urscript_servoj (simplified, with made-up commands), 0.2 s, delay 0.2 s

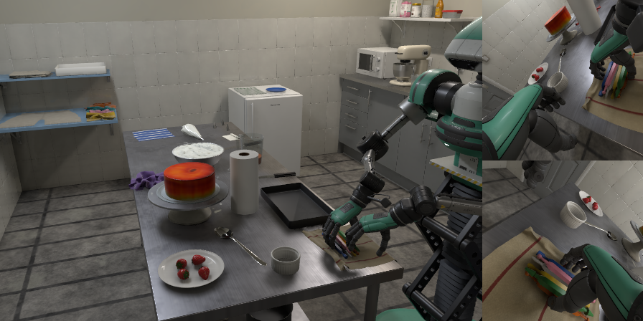R joints 44 17 -66 85 12 -72 63, 516 1 860, 0 0 -100, 100 0 0, 63, tips 15 8 125, 21 87 126, 4 85 126, -13 85 122, -28 87 109. L joints 37 44 -40 92 65 -52 -16, 551 170 945, 11 -10 -99, -73 67 -14, 60, tips 15 -10 124, 21 -84 125, 4 -85 125, -13 -85 121, -28 -87 109. Torso joints 354. Base. Camera 1228 1047 1594, -31 -89 -34, -94 33 -1
right: servoj([0.7656, 0.3013, -1.1581, 1.4907, 0.2111, -1.2520, 1.1004])
right: rq_move(87)
right: set_thumb([0.015, 0.008, 0.125])
right: set_index([0.021, 0.087, 0.126])
right: set_middle([0.004, 0.085, 0.126])
right: set_ring([-0.013, 0.085, 0.122])
right: set_little([-0.028, 0.087, 0.109])
left: servoj([0.6403, 0.7619, -0.6911, 1.6085, 1.1378, -0.9058, -0.2867])
left: rq_move(96)
left: set_thumb([0.015, -0.010, 0.124])
left: set_index([0.021, -0.084, 0.125])
left: set_middle([0.004, -0.085, 0.125])
left: set_ring([-0.013, -0.085, 0.121])
left: set_little([-0.028, -0.087, 0.109])
set_torso([0.354])
set_base([0.000, 0.000, 0.0000])

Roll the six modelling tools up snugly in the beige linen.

right: servoj([0.7655, 0.3015, -1.1580, 1.4920, 0.2110, -1.2530, 1.1007])
right: rq_move(96)
right: set_thumb([0.015, 0.009, 0.124])
right: set_index([0.021, 0.085, 0.125])
right: set_little([-0.027, 0.086, 0.109])
left: set_index([0.021, -0.084, 0.126])
left: set_ring([-0.013, -0.085, 0.122])
left: set_little([-0.028, -0.086, 0.109])
